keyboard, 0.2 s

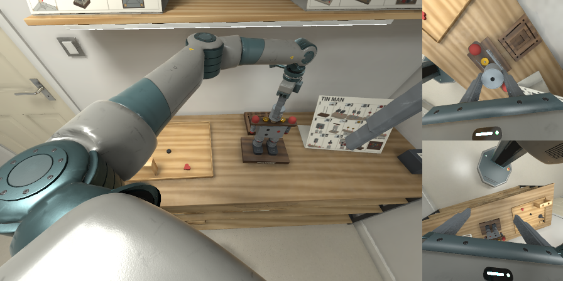R 295 223 144, -18 98 9, -92 -20 35, 128. L 302 505 577, 0 100 0, 53 0 85, 55. Base. Head 36 51. Camera 1583, 0 78 63, 100 0 0

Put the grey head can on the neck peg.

L> f1 x9
